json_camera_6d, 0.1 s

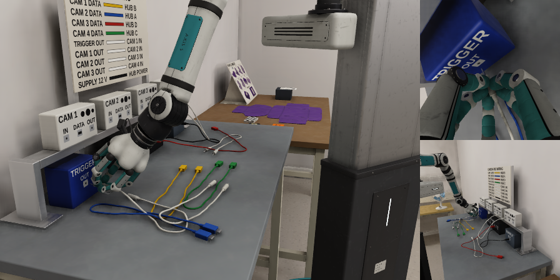R -260 105 874, -67 69 27, 69 71 -12, 13, tips 0 -14 143, 10 -4 142, 11 10 143, -11 10 144, -10 -4 142. Base. Camera 401, 0 -96 -29
{"arm": {"position": [-0.260, 0.105, 0.874], "rotation": [0.276, -0.106, 0.955, 0.690, 0.714, -0.120], "gripper": 0.013, "thumb": [0.000, -0.014, 0.143], "index": [0.010, -0.004, 0.142], "middle": [0.011, 0.010, 0.143], "ring": [-0.011, 0.010, 0.144], "little": [-0.010, -0.004, 0.142]}, "base": [0.000, 0.000, 0.000]}

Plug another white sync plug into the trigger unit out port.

{"arm": {"position": [-0.266, 0.104, 0.875], "rotation": [0.283, -0.107, 0.953, 0.688, 0.715, -0.124], "gripper": 0.000, "thumb": [0.000, -0.012, 0.142], "index": [0.006, -0.002, 0.140], "middle": [0.004, 0.005, 0.139], "ring": [-0.004, 0.005, 0.139], "little": [-0.006, -0.002, 0.140]}, "base": [0.000, 0.000, 0.000]}
